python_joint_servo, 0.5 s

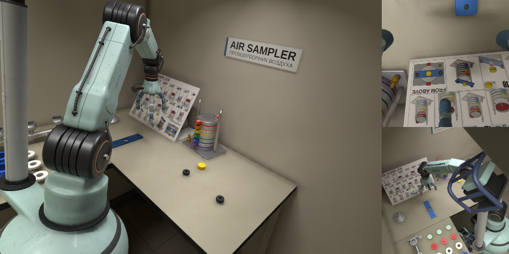R joints -27 25 86 -6 60 -15, 472 240 160, 1 0 -100, 72 70 0, 124, tips 0 -71 147, 60 35 147, -61 35 147. Torso joints 202. Base. Camera -297 -462 586, 77 47 -43, 56 -82 10
arm.servo_j([-0.470, 0.442, 1.492, -0.100, 1.044, -0.259])
arm.gripper.move(0.124)
arm.move_thumb(0.000, -0.071, 0.147)
arm.move_index(0.060, 0.035, 0.147)
arm.move_middle(-0.061, 0.035, 0.147)
torso.move(0.202)
base.move(0.000, 0.000, 0.000)

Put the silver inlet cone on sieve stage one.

arm.servo_j([-0.468, 0.447, 1.484, -0.097, 1.048, -0.263])
arm.move_middle(-0.060, 0.035, 0.147)
base.move(0.037, -0.001, 0.064)
